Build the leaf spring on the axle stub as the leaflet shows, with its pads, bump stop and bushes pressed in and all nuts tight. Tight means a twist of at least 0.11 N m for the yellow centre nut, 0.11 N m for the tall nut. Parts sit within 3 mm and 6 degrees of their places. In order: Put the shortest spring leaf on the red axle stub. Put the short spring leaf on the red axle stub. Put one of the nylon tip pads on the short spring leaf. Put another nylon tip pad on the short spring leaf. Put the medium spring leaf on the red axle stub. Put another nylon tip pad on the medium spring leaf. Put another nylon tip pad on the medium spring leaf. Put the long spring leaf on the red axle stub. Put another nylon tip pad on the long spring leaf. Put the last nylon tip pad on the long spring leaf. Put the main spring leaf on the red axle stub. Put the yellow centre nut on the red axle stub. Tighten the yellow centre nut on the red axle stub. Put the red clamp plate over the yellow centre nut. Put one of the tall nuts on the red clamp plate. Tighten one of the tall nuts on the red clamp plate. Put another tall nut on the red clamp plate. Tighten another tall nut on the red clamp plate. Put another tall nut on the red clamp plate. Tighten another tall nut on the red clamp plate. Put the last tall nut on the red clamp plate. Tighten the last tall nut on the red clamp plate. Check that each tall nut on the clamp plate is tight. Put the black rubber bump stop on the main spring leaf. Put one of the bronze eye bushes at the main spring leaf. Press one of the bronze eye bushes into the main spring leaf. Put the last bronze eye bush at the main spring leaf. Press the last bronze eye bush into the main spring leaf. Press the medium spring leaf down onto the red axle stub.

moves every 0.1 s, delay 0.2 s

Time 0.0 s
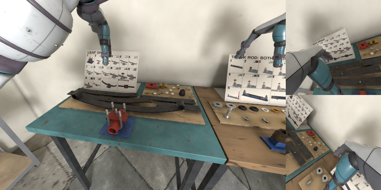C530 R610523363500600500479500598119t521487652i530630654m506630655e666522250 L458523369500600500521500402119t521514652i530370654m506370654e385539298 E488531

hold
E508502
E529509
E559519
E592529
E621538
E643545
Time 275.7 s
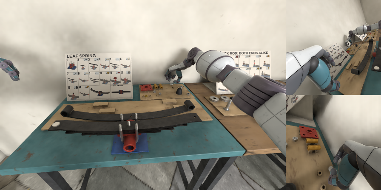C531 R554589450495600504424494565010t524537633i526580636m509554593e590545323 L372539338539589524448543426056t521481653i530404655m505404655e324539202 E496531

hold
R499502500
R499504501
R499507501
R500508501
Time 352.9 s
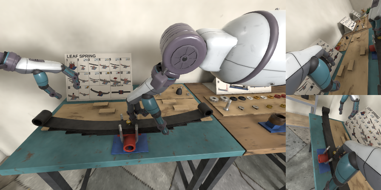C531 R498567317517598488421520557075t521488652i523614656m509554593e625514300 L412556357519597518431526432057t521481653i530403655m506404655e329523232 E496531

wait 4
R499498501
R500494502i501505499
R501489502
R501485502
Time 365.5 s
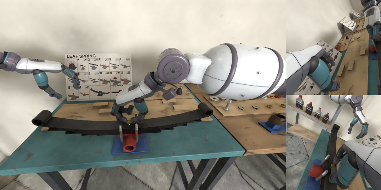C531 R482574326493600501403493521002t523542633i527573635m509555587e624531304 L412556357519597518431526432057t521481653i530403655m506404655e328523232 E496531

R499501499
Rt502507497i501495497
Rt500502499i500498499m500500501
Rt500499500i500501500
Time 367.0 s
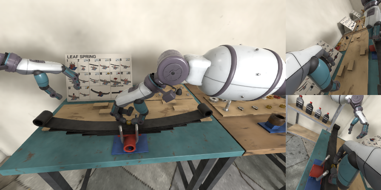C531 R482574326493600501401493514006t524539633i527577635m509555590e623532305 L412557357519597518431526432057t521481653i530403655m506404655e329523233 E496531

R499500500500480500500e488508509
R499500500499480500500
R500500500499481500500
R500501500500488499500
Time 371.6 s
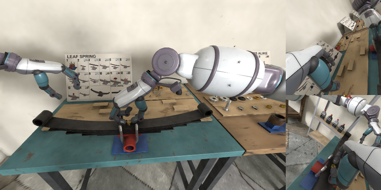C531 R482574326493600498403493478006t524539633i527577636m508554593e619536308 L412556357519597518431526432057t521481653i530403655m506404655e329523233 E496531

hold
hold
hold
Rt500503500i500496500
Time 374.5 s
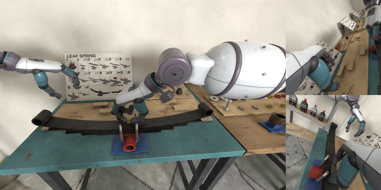C531 R483573326493600501404493525003t524541633i527574635m508554585e624527303 L412556357519597518431526432057t521481653i530403655m506404655e329522232 E496531

Rt501500500i499502500m500500503
R500500500500496500500m500500505
R500500500500488500500t500501500m500500506
R499500500500482500500
R499500500500480500500
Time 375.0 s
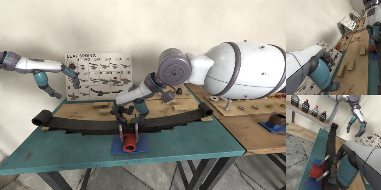C531 R483573326493600501403493521005t524539633i526577635m508554589e624528303 L412556357519596518431526432057t521481653i530403655m506404655e329522232 E496531

R499500501500479500500m500500501e491509508
R499500501499480500500m500500501
R499500500499480499500
R499499500500480499500
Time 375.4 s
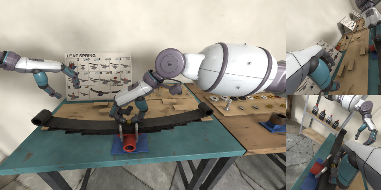C531 R482573325493600500401493492005t524540633i526577635m508554592e622531306 L412555357519597518431526432057t521481653i530403655m506404655e329522232 E496531

R500500500500484500500
hold
hold
R500500500
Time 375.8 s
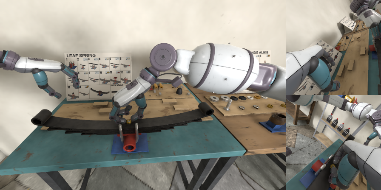C531 R482573325493600498406493467005t524540633i526577635m508554592e617536310 L412555356519597518431526432057t521481653i530403655m506404655e329522232 E496531

hold
Rt500503500i500497500
Rt500505500i500495500
hold
Rt500499500i500499500
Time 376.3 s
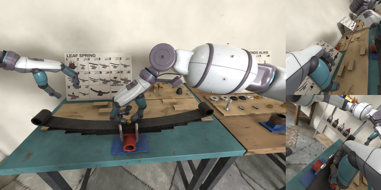C531 R482573325493600498406493467003t524541633i526576635m508554592e616536310 L412555356519597518431526432057t521481653i530403655m506404655e329522232 E496531

Rt501502498i501497498m500500499
Rm500500498
Rt501504498i501496498m500500497
Rm500500497
Rt500505498i500495498m500500497
Rm500500496
Rt501506498i501494498m500500496
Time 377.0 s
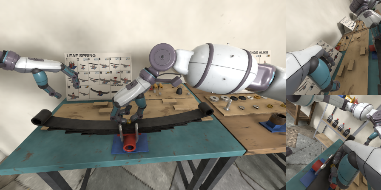C531 R482573325493600498406493468002t524541633i527574635m508554590e616536310 L412555356519597518431526432057t521481653i530403655m506404655e329522232 E496531

Rt501507497i501494497m500500496
Ri501493497m500500496
hold
R500501500500504500500t501508496i502492496m500501497
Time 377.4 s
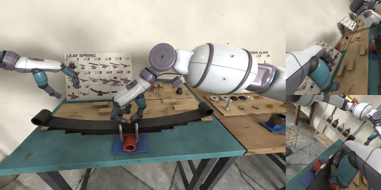C531 R482573325493600498406493468002t524542633i527574635m509554585e616536310 L412555357519597518431526432057t521481653i530403655m506404655e329522232 E496531

R501501500500512500500e509491493
R501501499500518500500t501510496i502491496m500501497
R501501499500520500500
R501501499500520500500t501511495i501490495m500500499
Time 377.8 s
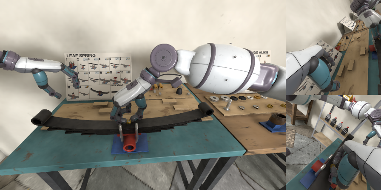C531 R482573325493600498403493475003t524542633i527574635m509555581e618535309 L412555357519597518431526432057t521481653i530403655m506404655e329522232 E496531

R501501499500520500500m500500501e510486491
R501501499500520500500t502512495i502489495
R501501499500521500500i502488494m500500502
R501501499501516500500t501513494
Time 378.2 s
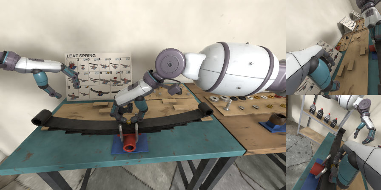C531 R482573325493600500400493504003t524542633i527574635m509556579e622530305 L412556357519596518431526432057t521481653i530403655m506404655e329522232 E496531

R500501499501508501500i502487494
Rt502514493i503487493
R500501500500500500500
Ri503485492
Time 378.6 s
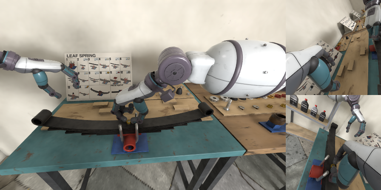C531 R483573326493600502403493525002t524542633i527574636m509556581e625526303 L412555357519596518431526432057t521481653i530403655m506404655e329522232 E496531

R499501499
Rt500508496i501492496
Rt500501500i501500500
Rt500499500i501501500
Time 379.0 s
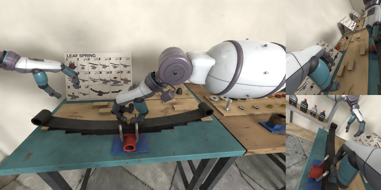C531 R483573326493600502404493525002t525542633i527574636m509556581e625526303 L412555357519597518431526432057t521481653i530403655m506404655e329522232 E496531

hold
Rt500498500i500502500
Rt500498500
hold
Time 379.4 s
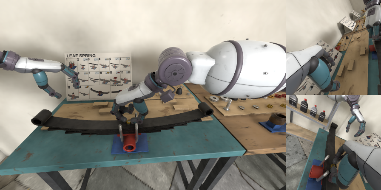C531 R483573325493600502403493525004t524541633i528575636m509556581e625526303 L412555357519597518431526432057t521481653i530403655m506404655e329522232 E496531

hold
R500500500500496500500i499501500m500499504
R500500500500488500500m500500507
R500501501500482500500m500499509e496507504
R499501500500480500500
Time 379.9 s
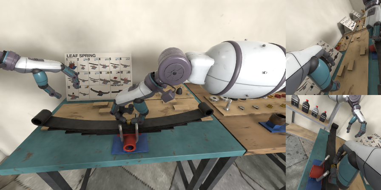C531 R483573325493600501402493521006t524539633i527577636m509555583e624527303 L412555357519596518431526432057t521481653i530403655m506404655e329522232 E496531

R499500500500480500500m500499504
R499501500499480500500i500499499m500500502
R499500501499480500500m500500502
R498500501500480499500e486509511
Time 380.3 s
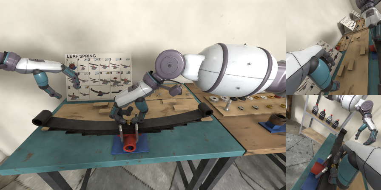C531 R482574325493600500401493492006t524539633i527577636m509554591e622531306 L412556357519597518431526432057t521481653i530403655m506404655e329523232 E496531

R499500500500484499500
hold
R500500500499498500500
hold
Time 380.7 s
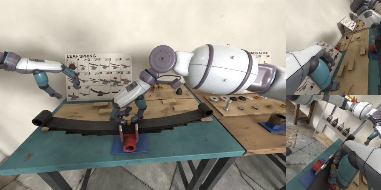C531 R482574325493600498406493467005t524539633i527577635m509554593e616536310 L412556357519597518431526432057t521481653i530403655m506404655e329523232 E496531

R500500500500500500500t500501500
Rt500503500i500497500
Rt500505500i501495500
Rt499500500
Ri500500499
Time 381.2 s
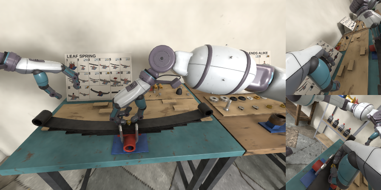C531 R482574325493600497406493467004t524540633i527576635m509554593e616536310 L412556357519597518431526432057t521481653i530403655m506404655e329523232 E496531

Rt500503498i500497498m500500498
Rt501504498m500500497
Rt501505498m500500497
Rm500500498
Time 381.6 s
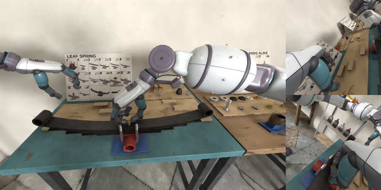C531 R482574325493600498406493467003t524540633i527574634m509554592e616536310 L412556357519597518431526432057t521481653i530403655m506404655e329523232 E496531

hold
Rm500500499
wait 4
R500501500500504500500
R500501500500512500500
R501501500500518500500e513488490
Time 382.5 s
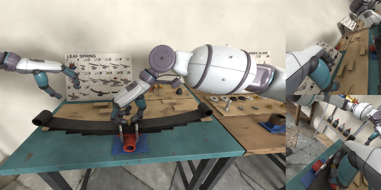C531 R482574325493600497406493467003t524541633i527574635m509554589e616536310 L412556357519597518431526432057t521481653i530403655m506404655e329523232 E496531

R501501499500521500500
R501501499500521500500
R501501499500520500500
R500500500501520500500t502505499i501496499m500500499e509485492
